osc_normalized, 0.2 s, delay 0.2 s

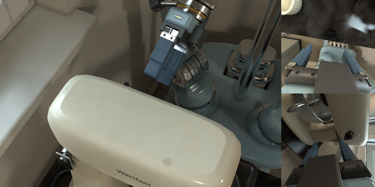R 458 -162 1015, 84 -10 -53, 51 -18 84, 65. L 424 203 838, 0 0 -100, 0 -100 0, 94. Camera 887 -13 1605, -52 -23 -82, -42 91 2

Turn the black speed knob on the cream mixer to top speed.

[0.007, 0.011, 0.045, -0.055, -0.044, 0.071, -0.38, 0.000, 0.000, 0.000, 0.000, 0.000, 0.000, -1.00]
